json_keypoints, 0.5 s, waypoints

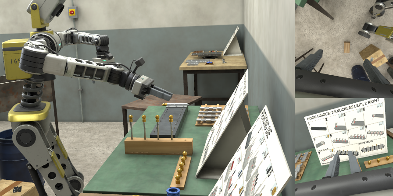R 512 -499 201, 86 -33 -38, -36 -93 0, 24. L 308 275 143, -1 0 -100, -99 -17 0, 110. Base. Camera 270 -1882 511, 12 97 -22, 99 -13 -5
{"right": {"points": [408.2, -458.7, 246.6, 519.5, -478.2, 200.6, 503.6, -519.3, 200.5]}, "left": {"points": [308.6, 274.3, 263.5, 243.9, 263.7, 143.7, 372.0, 285.8, 143.2]}, "base": [0.0, 0.0, 0.000]}

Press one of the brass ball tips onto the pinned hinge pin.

{"right": {"points": [405.4, -496.3, 246.8, 517.1, -516.4, 202.0, 501.0, -557.3, 201.8]}, "base": [0.3, 0.0, 0.000]}
